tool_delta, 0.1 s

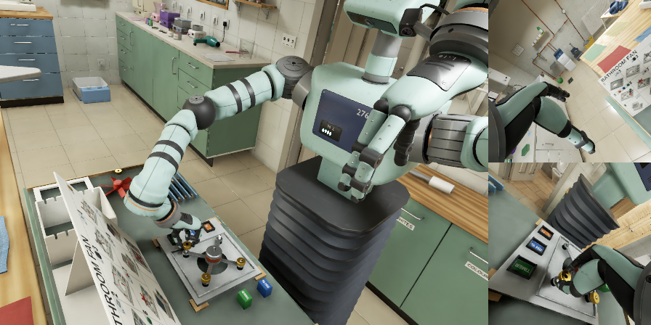R -61 598 583, -1 100 1, 94 0 34, 8, tips 13 25 104, 13 53 105, 6 38 53. L 152 144 262, 0 100 0, 76 0 65, 81, tips 13 10 103, 18 -89 104, 3 -90 105. Base. Camera 1512, 7 51 86, 99 -14 0

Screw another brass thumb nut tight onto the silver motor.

R500501504500500500492t501510497i502489497m500500500 L500500500500500500500 B500500500
